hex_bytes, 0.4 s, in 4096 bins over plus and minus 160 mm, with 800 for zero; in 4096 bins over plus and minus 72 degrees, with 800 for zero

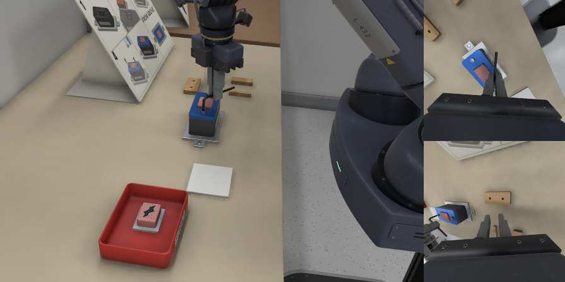R 12 444 1076, -5 91 -42, 10 42 90, 18. L 33 424 844, 4 100 2, 67 -1 -74, 4. Base. Camera 521, 3 54 84, 100 -6 0

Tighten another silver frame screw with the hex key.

800800800800800800D647F88327FF7F98078CBFFF800800800
